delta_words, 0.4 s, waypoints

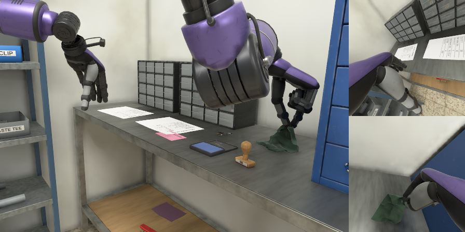R 427 227 944, 5 100 -1, 100 -5 2, 0, tips 27 70 216, 29 95 218, 12 79 110, -18 75 98, -39 74 89. L -348 198 1160, 0 100 0, -11 0 -99, 168, tips 26 19 216, 37 -182 218, 7 -183 219, -22 -184 213, -49 -181 180. Camera 1207, 0 22 98, 100 -1 0

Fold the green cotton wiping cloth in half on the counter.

R right 21 down 15 away 1 tipaway 1 ccw 1 tipright 1t502516495i503483494m500500500r500500500l501500500 L right 0
